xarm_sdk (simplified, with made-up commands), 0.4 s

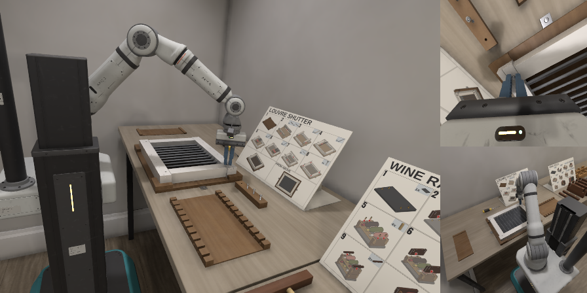R -178 -536 69, 1 0 -100, 46 89 1, 8. Base. Camera -984 -59 445, 83 -45 -32, -45 -89 9
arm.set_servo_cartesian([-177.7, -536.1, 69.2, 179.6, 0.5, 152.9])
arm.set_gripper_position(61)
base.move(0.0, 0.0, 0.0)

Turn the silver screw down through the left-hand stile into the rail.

arm.set_servo_cartesian([-177.8, -536.0, 69.0, 179.5, 0.3, 114.7])
arm.set_gripper_position(41)
base.move(0.1, 0.0, 0.0)
